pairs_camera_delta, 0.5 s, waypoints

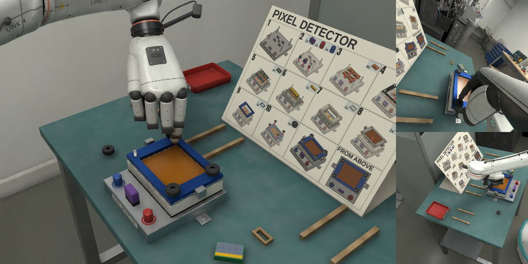R -55 -6 881, 2 81 59, 26 57 -78, 11, tips 21 43 177, 22 88 178, 9 62 105, -14 57 94, -30 55 85. Base. Camera 611, -2 -81 -59

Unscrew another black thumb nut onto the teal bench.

position x=+0 y=+1 z=-1 rotation rx=-0.3 ry=-6.1 rz=-4.4 grip=-11 thumb thumb_x=+1 thumb_y=+10 thumb_z=-2 index index_x=+1 index_y=-11 index_z=-3 middle middle_x=+0 middle_y=+0 middle_z=-8 ring ring_x=+0 ring_y=+0 ring_z=-8 little little_x=+2 little_y=+1 little_z=-6 | base forward=+0 left=+0 turn_left=+0.0
